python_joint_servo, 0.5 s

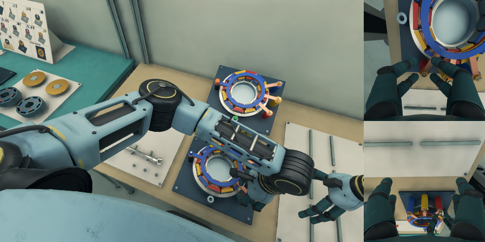R joints 81 86 -106 123 -92 60 36, 351 -291 987, 0 26 -97, -100 1 0, 112, tips 19 -66 132, 19 66 131, -19 66 131, -19 -66 131. L joints 70 -9 -99 89 71 -89 -77, 293 -120 975, 0 8 -100, 100 5 0, 22, tips 19 19 131, 19 -19 131, -19 -19 131, -19 19 131. Torso joints 843. Base. Camera 119 24 1531, 51 21 -83, 38 -93 0
right.servo_j([1.407, 1.494, -1.851, 2.151, -1.614, 1.050, 0.621])
right.gripper.move(0.112)
right.move_thumb(0.019, -0.066, 0.132)
right.move_index(0.019, 0.066, 0.131)
right.move_middle(-0.019, 0.066, 0.131)
right.move_ring(-0.019, -0.066, 0.131)
left.servo_j([1.216, -0.158, -1.723, 1.545, 1.237, -1.554, -1.345])
left.gripper.move(0.022)
left.move_thumb(0.019, 0.019, 0.131)
left.move_index(0.019, -0.019, 0.131)
left.move_middle(-0.019, -0.019, 0.131)
left.move_ring(-0.019, 0.019, 0.131)
torso.move(0.843)
base.move(0.000, 0.000, 0.000)

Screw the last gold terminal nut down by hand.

right.servo_j([1.404, 1.492, -1.854, 2.149, -1.616, 1.046, 0.621])
right.move_index(0.019, 0.066, 0.132)
right.move_middle(-0.019, 0.066, 0.132)
right.move_ring(-0.019, -0.067, 0.131)
left.servo_j([1.053, -0.146, -1.601, 1.538, 1.138, -1.614, -0.153])
left.move_ring(-0.019, 0.018, 0.130)
torso.move(0.844)
